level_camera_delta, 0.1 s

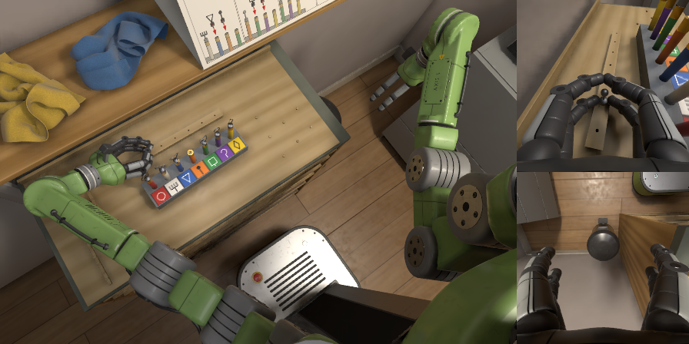R 466 819 484, 0 100 0, -83 0 -56, 126, tips 18 -74 147, 18 74 147, -18 74 147, -18 -74 147. L -231 843 291, 62 50 60, 70 0 -72, 0, tips 18 6 145, 18 -5 145, -18 -12 146, -18 15 146. Base. Camera 894, 8 96 27, 100 -8 0

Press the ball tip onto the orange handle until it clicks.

R500500500 L501483500500500500500t500493497i500510495m500513494r500488495 B500500500
